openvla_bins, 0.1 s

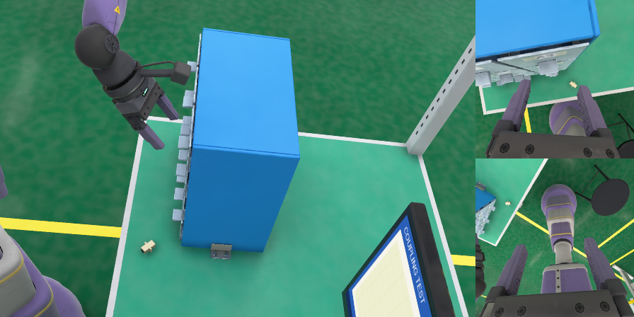R -247 43 421, -15 62 77, -71 48 -52, 68. L -125 -52 827, 45 62 64, -29 78 -55, 56. Camera 939, 14 -62 -77

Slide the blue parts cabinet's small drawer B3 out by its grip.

128 128 128 128 128 128 255 125 134 137 125 131 114 210
